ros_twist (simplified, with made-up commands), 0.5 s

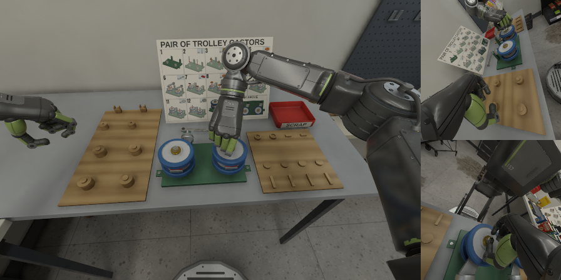R 415 -50 110, -1 2 -100, -98 22 2, 10, tips 18 29 106, 17 65 107, 6 43 74, -10 40 66, -22 39 60. L 388 370 166, 1 0 -100, -56 83 -1, 13, tips 18 -27 106, 17 -67 107, 6 -44 75, -10 -40 66, -22 -39 59. Base. Head 0 48. Camera 102 2 491, 67 0 -75, 0 -100 0

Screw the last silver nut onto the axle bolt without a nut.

right_twist: {linear: {x: -0.001, y: -0.002, z: 0.001}, angular: {x: 0.00, y: 0.00, z: 0.66}}
right_gripper: {position: 0.003}
right_thumb: {thumb_x: 0.000, thumb_y: 0.010, thumb_z: 0.000}
right_index: {index_x: 0.000, index_y: -0.010, index_z: 0.001}
right_middle: {middle_x: 0.000, middle_y: 0.000, middle_z: 0.000}
right_ring: {ring_x: 0.000, ring_y: 0.000, ring_z: 0.000}
right_little: {little_x: 0.000, little_y: 0.000, little_z: 0.000}
left_twist: {linear: {x: 0.000, y: -0.001, z: 0.000}, angular: {x: 0.00, y: 0.00, z: 0.00}}
left_gripper: {position: 0.013}
left_thumb: {thumb_x: 0.000, thumb_y: 0.000, thumb_z: 0.000}
left_index: {index_x: 0.000, index_y: 0.000, index_z: 0.000}
left_middle: {middle_x: 0.000, middle_y: 0.000, middle_z: 0.000}
left_ring: {ring_x: 0.000, ring_y: 0.000, ring_z: 0.000}
left_little: {little_x: 0.000, little_y: 0.000, little_z: 0.000}
cmd_vel: {linear: {x: 0.000, y: 0.000}, angular: {z: 0.000}}
head: {pan: 0.00, tilt: 0.00}
